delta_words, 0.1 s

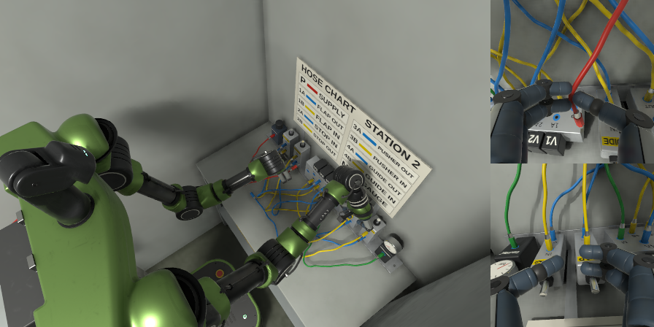R 291 1101 420, 7 100 5, -55 0 84, 18, tips 0 -18 130, 12 16 131, -12 17 131. L 57 1159 649, 34 94 1, -30 10 95, 0, tips 0 9 130, 12 -9 132, -12 -7 132. Base. Camera 1277, -8 85 52, 100 10 0

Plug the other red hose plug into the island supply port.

R close 1t500500500i500500500m500500500 L right 18 down 25 near 14 tipaway 0 close 1t500492495i500507496m500508496
